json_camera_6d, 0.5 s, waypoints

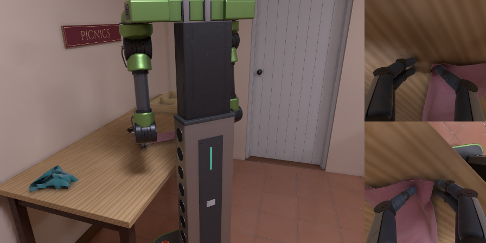R 8 88 1833, 5 95 30, 37 26 -89, 38, tips 0 -28 146, 12 27 146, -12 27 146. L -248 145 1696, 5 95 31, -44 -26 86, 38, tips 0 28 145, 12 -27 147, -12 -27 147. Base. Camera 726, -3 -94 -34
{"right": {"position": [0.008, 0.088, 1.833], "rotation": [0.927, -0.157, 0.342, 0.373, 0.261, -0.890], "gripper": 0.038, "thumb": [0.000, -0.028, 0.146], "index": [0.012, 0.027, 0.146], "middle": [-0.012, 0.027, 0.146]}, "left": {"position": [-0.248, 0.145, 1.696], "rotation": [-0.898, 0.180, -0.401, -0.436, -0.261, 0.861], "gripper": 0.038, "thumb": [0.000, 0.028, 0.145], "index": [0.012, -0.027, 0.147], "middle": [-0.012, -0.027, 0.147]}, "base": [0.000, 0.000, 0.000]}

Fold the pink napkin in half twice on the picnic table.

{"right": {"position": [0.009, 0.089, 1.833], "rotation": [0.926, -0.157, 0.342, 0.373, 0.256, -0.892], "gripper": 0.038, "thumb": [0.000, -0.029, 0.145], "index": [0.012, 0.027, 0.146], "middle": [-0.012, 0.027, 0.146]}, "left": {"position": [-0.265, 0.149, 1.690], "rotation": [-0.898, 0.178, -0.401, -0.436, -0.261, 0.861], "gripper": 0.038, "thumb": [0.000, 0.028, 0.146], "index": [0.012, -0.027, 0.147], "middle": [-0.012, -0.027, 0.147]}, "base": [0.000, 0.000, 0.000]}
